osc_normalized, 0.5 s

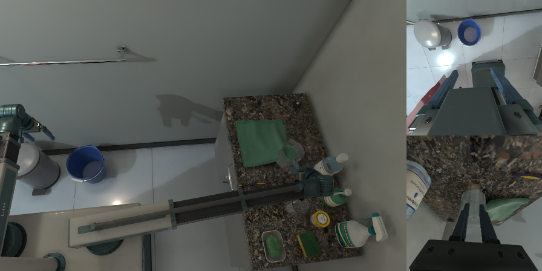R 256 -993 970, 57 0 -82, 0 100 0, 22. L 520 169 928, 0 0 -100, 0 -100 0, 80. Camera -75 -442 2075, 43 -12 -90, -12 -99 7

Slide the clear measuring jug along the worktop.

[-0.013, -0.028, -0.001, 0.000, -0.003, 0.000, 1.00, 0.000, 0.000, 0.000, 0.000, 0.000, 0.000, -1.00]
